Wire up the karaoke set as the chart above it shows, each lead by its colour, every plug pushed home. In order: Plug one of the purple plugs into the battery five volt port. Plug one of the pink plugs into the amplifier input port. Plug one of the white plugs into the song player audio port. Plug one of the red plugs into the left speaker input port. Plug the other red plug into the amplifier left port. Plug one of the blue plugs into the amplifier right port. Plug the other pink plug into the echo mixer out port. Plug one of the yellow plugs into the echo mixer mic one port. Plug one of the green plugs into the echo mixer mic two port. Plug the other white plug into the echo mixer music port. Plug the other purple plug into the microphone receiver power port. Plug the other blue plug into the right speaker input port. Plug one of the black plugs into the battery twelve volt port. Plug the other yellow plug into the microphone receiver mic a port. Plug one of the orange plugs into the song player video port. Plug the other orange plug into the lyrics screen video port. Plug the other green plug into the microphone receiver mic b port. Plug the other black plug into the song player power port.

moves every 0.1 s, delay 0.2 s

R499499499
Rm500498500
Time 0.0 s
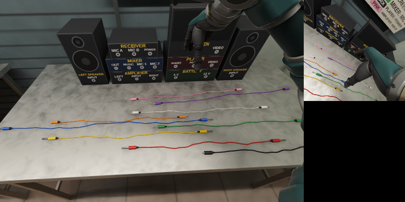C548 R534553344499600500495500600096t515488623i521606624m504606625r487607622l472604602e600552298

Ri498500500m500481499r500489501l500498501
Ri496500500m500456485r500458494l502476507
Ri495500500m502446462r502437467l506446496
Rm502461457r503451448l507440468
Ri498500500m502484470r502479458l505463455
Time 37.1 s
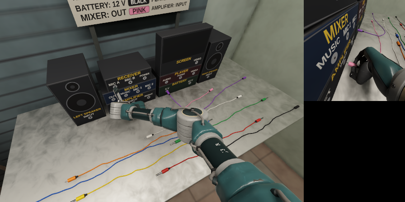C548 R481658378481586547593500538002t518534607i518556608m506545563r490543555l478542551e536594309

Rt503514493i503486491
Rt503516492i503485490
hold
Ri503485490
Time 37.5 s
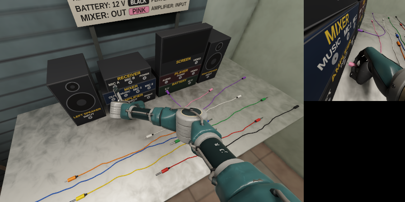C548 R481658379481587547593500537002t518534606i518556608m506545563r490543555l478542551e535594309

hold
hold
hold
hold
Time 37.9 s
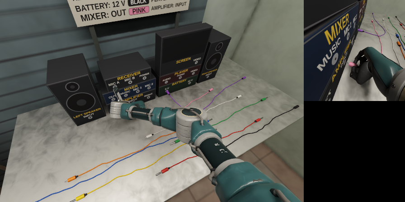C548 R481658379481586547593500537002t517534606i519557608m506545563r490543555l478542551e535594309

hold
hold
hold
hold
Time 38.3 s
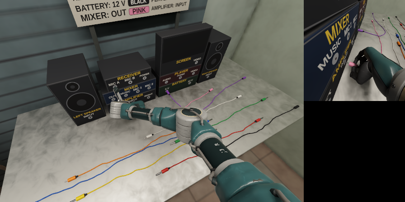C548 R481658379481586547593500537001t517534606i519556608m506545563r490543555l478542551e535594309

hold
R500498497
R502499493
R503500493
hold
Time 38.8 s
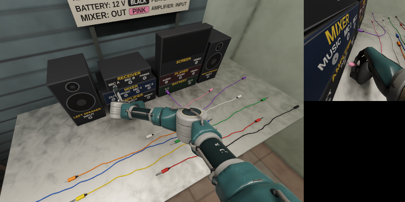C548 R481658378481586547593500538002t518534607i519556608m506545563r490543555l478542551e537594309

R500499498
hold
hold
R499498499500499500500
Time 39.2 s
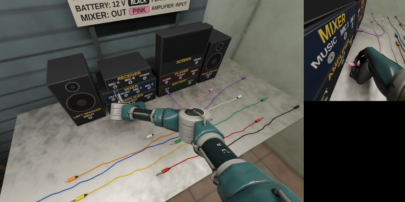C548 R482658376481586547593500538001t518534607i519556608m506545563r490543555l478542551e537594309

R499498500501497500500
R499497501501495500500
R498496500501493500500e507495503
R498496500501494500500
R499497500501497500500
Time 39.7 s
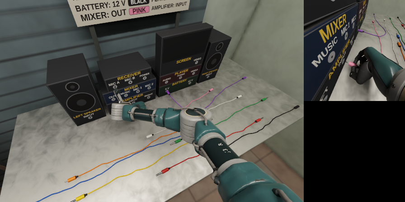C548 R481657377479586546591500542001t518534607i519556608m506545563r490543555l478542551e540593310

R498499501501499500500
R497499503
R497500503
R497500503
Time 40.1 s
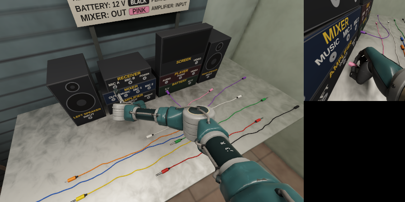C548 R480657378476585547588499547002t518534607i519556608m506545563r490543555l478542551e540593310

R498499501
hold
hold
Rt504517490i504484489
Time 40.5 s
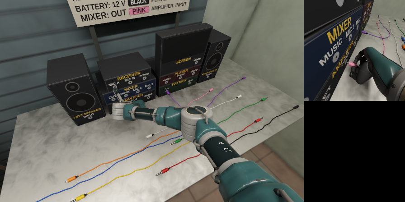C548 R480657379476585547589499546002t518534607i519556608m506545563r490543555l478542551e539593310

R499497501t504518489i504483488
R499495501
R498495502
R497496503
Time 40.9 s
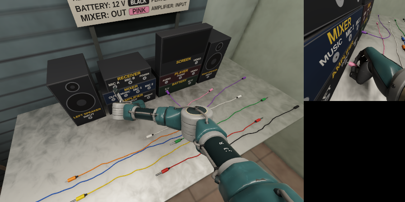C548 R480656379476585546588499547002t518534607i518556608m506545563r490543555l478542551e539593310

R496496504
R495495506
R495496507
R495497507
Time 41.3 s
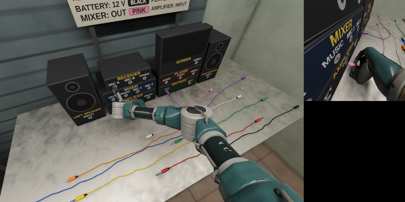C548 R479656380477586546589499546002t518534607i518556608m506545563r490543555l478542551e538592310

R495497507
R494498508
R494498509
R495498509
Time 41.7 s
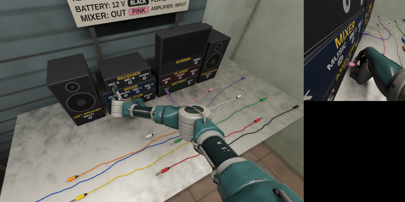C548 R478656382477586546589499546002t517534606i518557608m506545563r490543555l478542551e536592311

R495498508t503519490
hold
hold
hold
